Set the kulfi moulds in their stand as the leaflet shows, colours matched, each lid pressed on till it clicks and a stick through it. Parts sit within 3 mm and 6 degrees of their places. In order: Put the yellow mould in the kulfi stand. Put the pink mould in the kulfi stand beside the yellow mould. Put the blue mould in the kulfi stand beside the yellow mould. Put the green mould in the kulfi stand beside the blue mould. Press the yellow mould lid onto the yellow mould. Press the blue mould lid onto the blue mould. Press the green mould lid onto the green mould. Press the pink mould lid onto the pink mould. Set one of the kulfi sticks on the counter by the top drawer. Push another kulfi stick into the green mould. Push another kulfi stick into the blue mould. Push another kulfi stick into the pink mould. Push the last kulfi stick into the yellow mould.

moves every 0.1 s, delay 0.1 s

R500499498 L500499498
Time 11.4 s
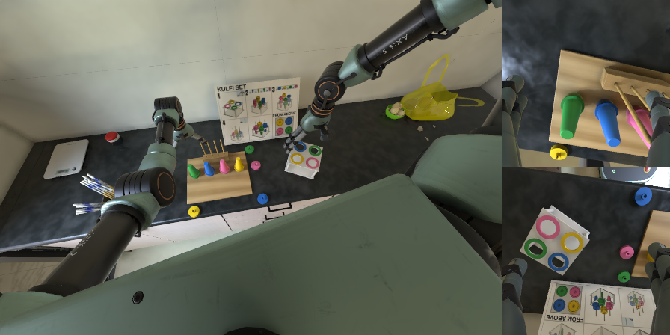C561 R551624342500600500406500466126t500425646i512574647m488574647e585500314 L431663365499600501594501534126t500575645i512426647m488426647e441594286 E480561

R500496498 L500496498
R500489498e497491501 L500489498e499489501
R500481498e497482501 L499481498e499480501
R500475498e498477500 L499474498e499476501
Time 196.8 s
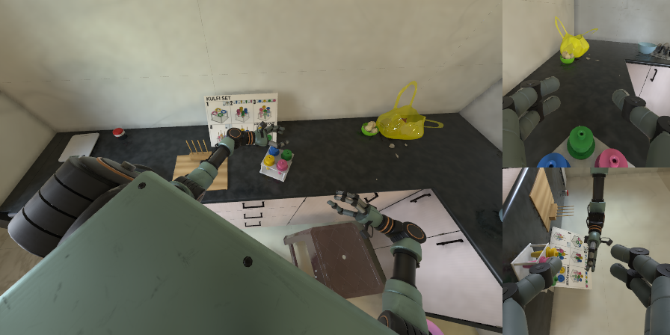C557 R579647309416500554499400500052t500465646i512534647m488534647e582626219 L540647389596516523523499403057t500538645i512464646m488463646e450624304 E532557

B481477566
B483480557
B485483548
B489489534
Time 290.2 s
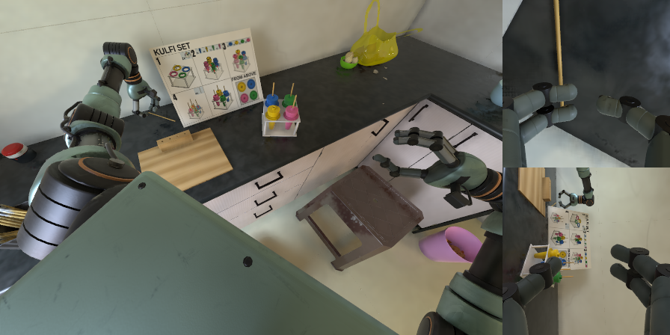C557 R579574309416500554499400500052t500465646i512534647m488534647e599617219 L390627406495600498460496408018t500518630i512483631m488483631e405576328 E532557

L507495503502502496500
L505496502501502497500
hold
hold
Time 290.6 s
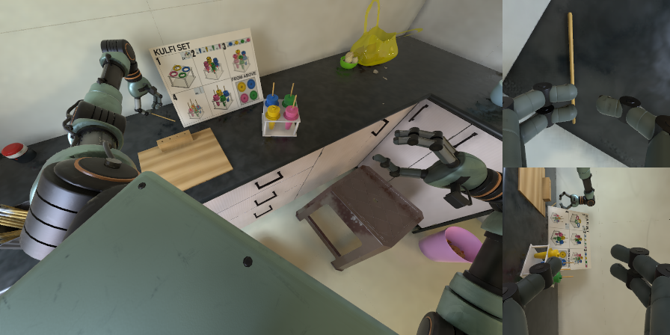C557 R579574309416500554499400500052t500465646i512534647m488534647e599617219 L393626408501600500457501410018t500518630i512483631m488483631e407576330 E532557

hold
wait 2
L501498498
hold
hold
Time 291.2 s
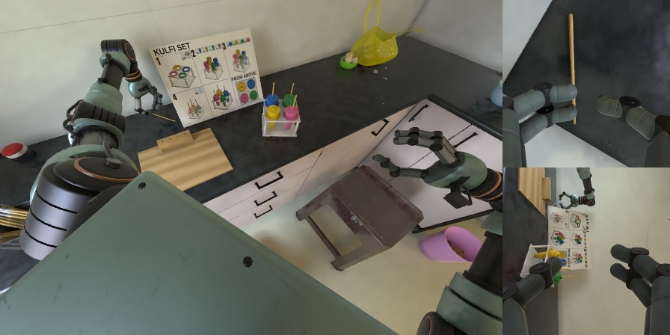C557 R579574309416500554499400500052t500465646i512534647m488534647e599617219 L393626408501600500457500410018t500518630i512483631m488483631e407576330 E532557

L500498498
L501498498
L501499499
L502501499500499500500
L503502500
L503502501
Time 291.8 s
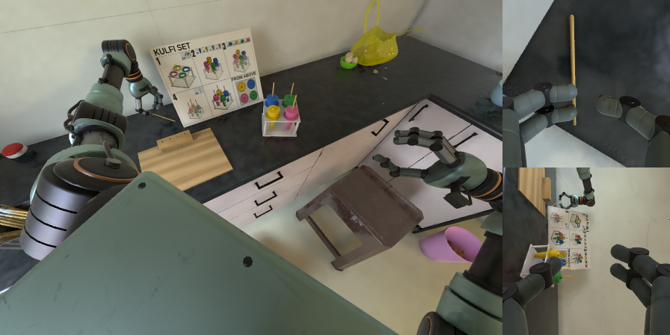C557 R579574309416500554499400500052t500465646i512534647m488534647e599617219 L393626408501600500458500409018t500518630i512483631m488483631e407576330 E532557

L503502501
L503502500500499500500
L503503500
L503503501501499500500
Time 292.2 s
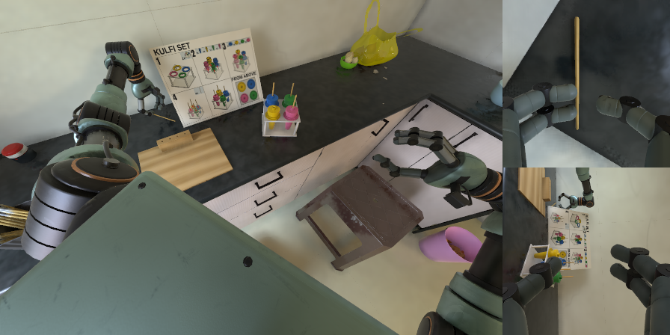C557 R579574309416500554499400500052t500465646i512534647m488534647e599617219 L394628409501600500459500409018t500518630i512483631m488483631e409577331 E532557

L504502501
L504502501500499500500
L504503501
L503503501500499500500
